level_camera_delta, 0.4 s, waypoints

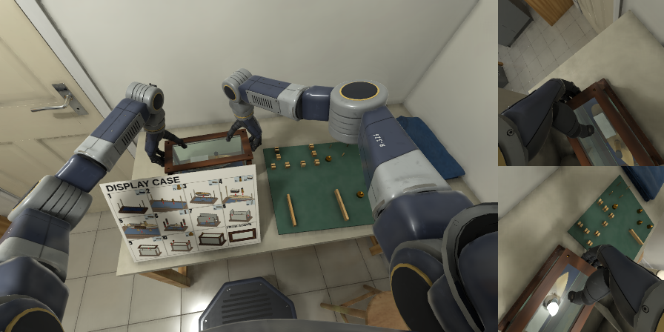R -34 599 501, -48 87 -11, 85 50 18, 66, tips 15 6 124, 21 87 125, 4 88 125, -13 88 121, -27 88 109. L -256 600 455, 49 87 9, 85 -50 19, 66, tips 15 -6 125, 21 -87 125, 4 -87 125, -12 -88 122, -27 -89 109. Base. Head -9 56. Camera 1577, 0 84 55, 100 0 0

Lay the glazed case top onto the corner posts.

R503500500501502500501t500500500i500499500m500499500r500500500l500502499 L497498500502500500499t500500500i500501500m500500500r500500500l500499500 B500500500
